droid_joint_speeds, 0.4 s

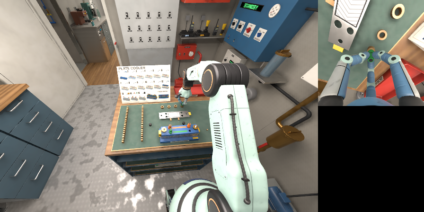R joints 3 47 74 0 54 -4, 610 -33 61, 0 0 -100, 100 1 0, 9, tips 0 -12 146, 11 6 146, -11 6 146. Torso joints 321. Base. Head -5 49. Camera 46 204 680, 66 -5 -75, -8 -100 0

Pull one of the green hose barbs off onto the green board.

[0.00, 0.03, 0.01, 0.00, -0.03, 0.00, 1.00, 0.000, 0.000, 0.000, 0.000, 0.000, 0.000, 0.000, -0.003, -0.002, 0.000, 0.000, 0.000, 0.000, 0.00, 0.00]
